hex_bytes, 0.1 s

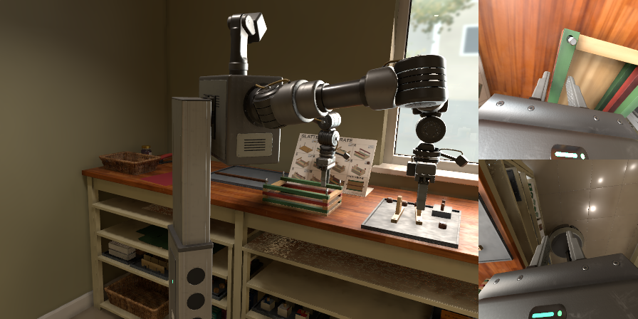R 512 305 995, 0 100 0, -42 0 -91, 33. L 404 422 1657, 0 100 0, -53 0 -85, 33. Base. Camera 515, 1 19 98, 100 -3 0

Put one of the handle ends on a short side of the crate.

800800800800800800B3580180779A800800800B33800800800
